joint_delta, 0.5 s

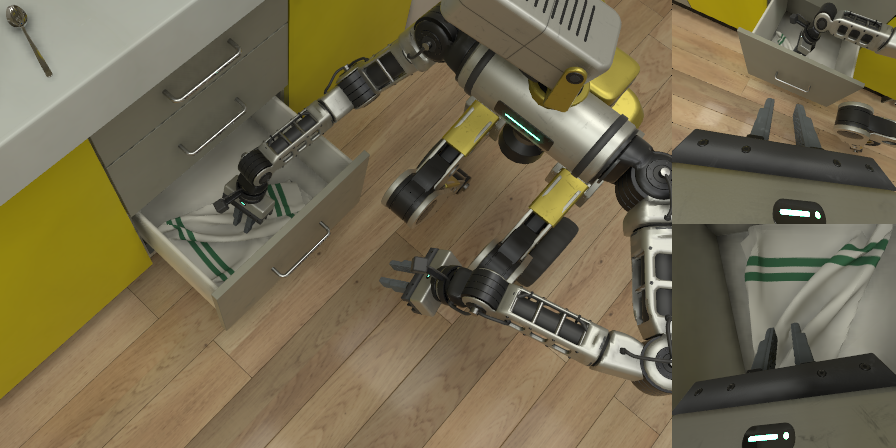R joints 6 27 -1 74 30 -65 -14, 436 -392 236, 28 2 -96, 12 -99 2, 21. L joints 82 42 -92 118 84 -41 -3, 398 -12 560, 14 -70 -70, -98 -20 0, 28. Torso joints 7. Camera 829 137 1765, -33 -22 -92, -68 73 6

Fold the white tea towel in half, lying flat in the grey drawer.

R479549458520590469325500
